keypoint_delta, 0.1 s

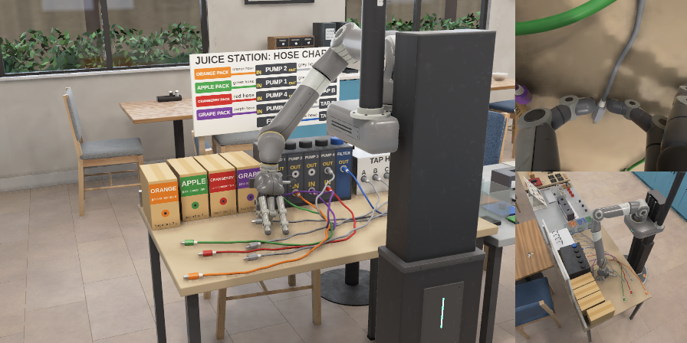R 6 704 1751, -10 99 -8, 31 -4 -95, 16, tips 0 -21 158, 30 121 160, 0 18 160, -30 122 159. Base. Camera 1508, -1 29 96, 100 2 0

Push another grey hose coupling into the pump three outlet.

R500500500502500493497501507t500504500i500503497m500495500r500503497 B500500500
